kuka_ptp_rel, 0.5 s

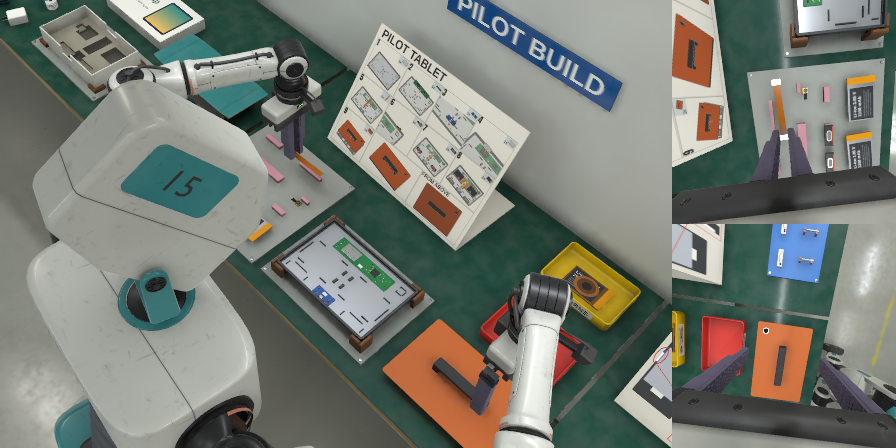R joints 104 51 -98 89 -81 94 -59, 502 -301 165, 0 0 -100, -99 -12 0, 128. L joints 85 51 -85 70 87 -90 -61, 552 388 75, 0 0 -100, -99 -17 0, 15. Torso joints 355. Base. Camera -70 -549 1313, 37 47 -80, 80 -60 3

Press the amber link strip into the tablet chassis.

R: PTP_REL {A1 0.16, A2 -0.03, A3 0.07, A4 -0.08, A5 0.10, A6 0.20, A7 -0.03}
L: PTP_REL {A1 -0.24, A2 -1.00, A3 -0.14, A4 21.70, A5 -0.23, A6 -0.97, A7 52.04}
L: GRIP(9.0)
SET_torso({t1 -1.8})
